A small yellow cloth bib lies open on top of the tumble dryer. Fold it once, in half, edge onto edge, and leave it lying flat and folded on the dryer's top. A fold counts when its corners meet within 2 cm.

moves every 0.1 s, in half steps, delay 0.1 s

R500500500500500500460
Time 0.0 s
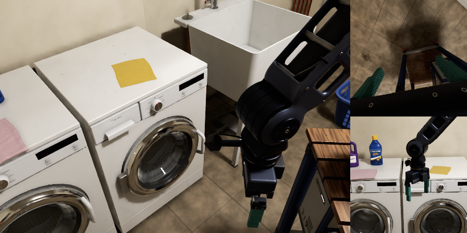C541 R537631339500600500509500600110e622485370

R494502513500500500460
R483504536500498500460
R468506570500496500500
R453510600500494500500
R444512621500494500460
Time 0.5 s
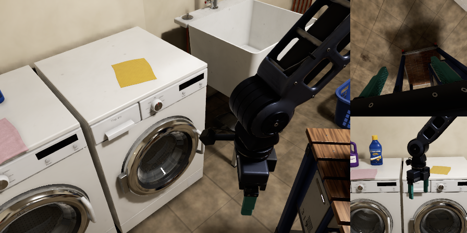C541 R534632345500600500508500600080e621485371

R441514629500494500460
R440514633500494500460
R438514634502494500460
R438514634502492500481
R438516634502492500500
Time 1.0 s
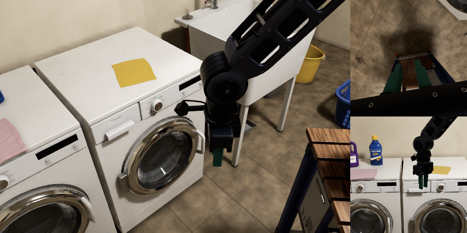C541 R522634371500600500504500600026e612487375

R438514634500492500500
R438516634500494500500
R438514634500492502500
R438516632502492502500
R440516633502492500500
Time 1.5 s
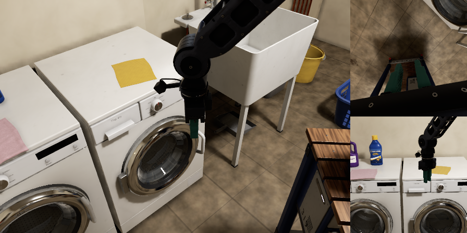C541 R510638398500600499498501600026e599491381

R440516633502492500500
R438516634500492500500
R438518634500492502500
R438518634500490500500
R440518633500490500500
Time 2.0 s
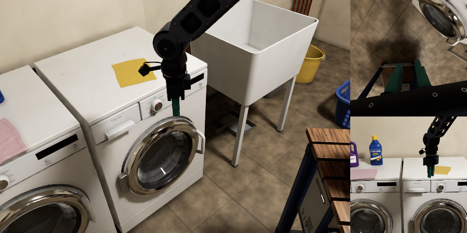C541 R497641425500600500492500600026e586498391

R438518632502490500500
R438518632502490502500
R438518632502490502500
R440520635500490500500
R440520635500490500500
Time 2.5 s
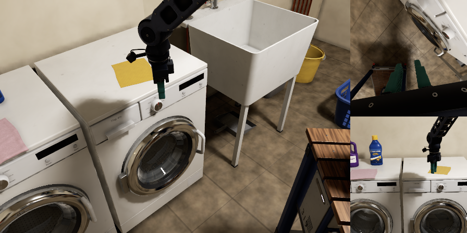C541 R485644452500600500485500599026e573507405

R438522634500488500500
R438522632500488502500e445570573
R438522632502486502500
R441524631502486500500
R441524631502486500500
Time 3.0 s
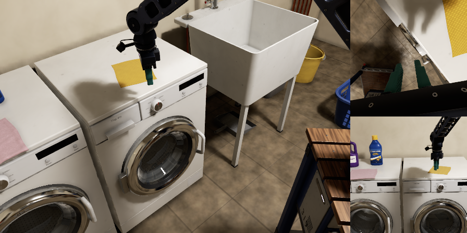C541 R471649482500600500476500597026e560524423

R441526625500484500500
R446526619500484502500
R453524602500486502500
R464520582500488502500
R474514553502490500500
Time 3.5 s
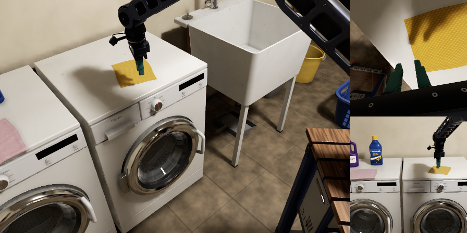C541 R462654503500600499467501594026e553538436

hold
R494502511
hold
hold
hold
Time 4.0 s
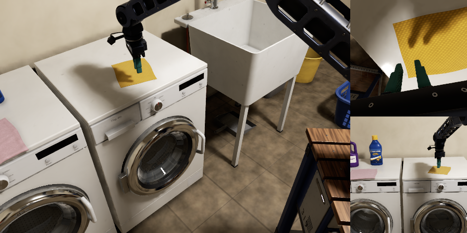C541 R459655508500600500463500593026e551544440

R500506498
R499532494
R500560488
R500576488498502502500
R501574490
R501552496
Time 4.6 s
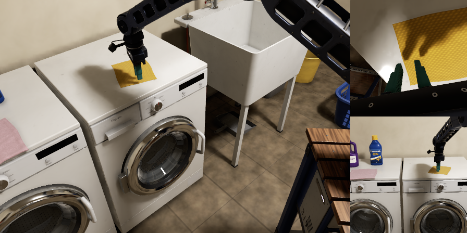C541 R459665506500600500464500593026e549548441

R500530498500500500500
R500510500
R500506500
R500504500
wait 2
R500504500500500500495
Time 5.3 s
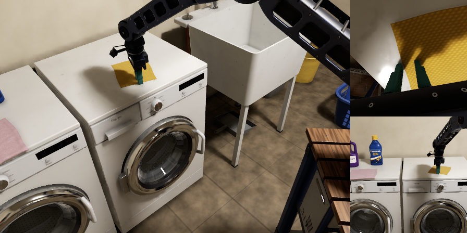C541 R459668506500600500464500593026e548549442

R500504502500500500490
hold
R499504504498500500485
hold
R499504504498500500496
hold
